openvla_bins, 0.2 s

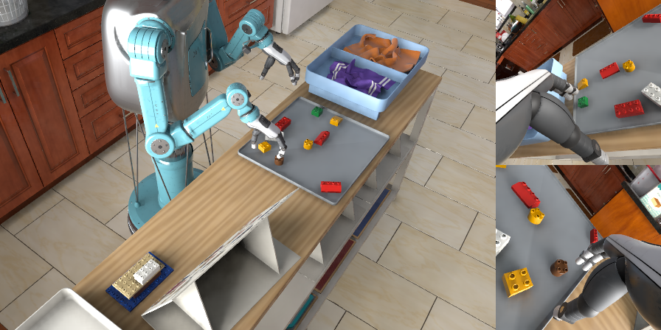R 64 -53 1566, -3 71 70, 93 28 -24, 76, tips 15 1 124, 21 93 125, 4 93 126. L 108 -304 1678, -3 71 71, -98 -16 12, 96, tips 15 12 123, 21 -106 124, 4 -106 125. Base. Camera 1915, 3 -71 -71

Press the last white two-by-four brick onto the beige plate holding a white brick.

139 103 161 128 116 113 203 128 128 128 128 128 128 128 128 128 128 128 128 128 128 128 255 128 128 128 128 128 128 128 128 128 128 128 128
